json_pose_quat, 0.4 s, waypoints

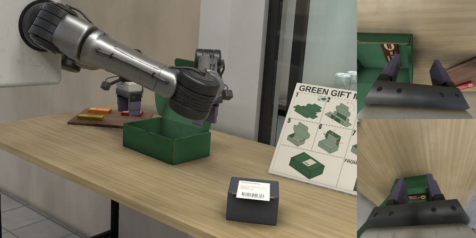R 488 -256 162, 0 0 -100, -98 -19 0, 46. L 418 93 122, 0 -1 -100, -2 100 -1, 69. Base. Camera -423 -1490 532, 54 81 -24, 84 -54 4
{"right": {"position": [0.488, -0.256, 0.162], "rotation": [0.000, -0.771, 0.637, -0.001], "gripper": 0.046}, "left": {"position": [0.418, 0.093, 0.122], "rotation": [0.001, -0.010, 1.000, -0.004], "gripper": 0.069}, "base": [0.000, 0.000, 0.000]}

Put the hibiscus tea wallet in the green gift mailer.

{"left": {"position": [0.435, 0.189, 0.115], "rotation": [0.000, 0.080, 0.997, 0.000], "gripper": 0.083}}
